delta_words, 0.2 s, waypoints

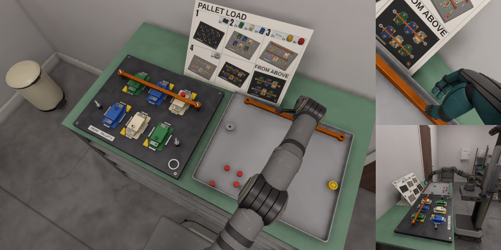R 344 815 436, 0 100 0, 47 0 88, 22, tips 13 22 104, 20 57 105, 5 56 105. Base. Camera 869, -6 90 44, 100 7 0

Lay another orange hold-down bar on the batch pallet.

R left 3 down 3 near 4 close 1t500500500i500500500m500500500
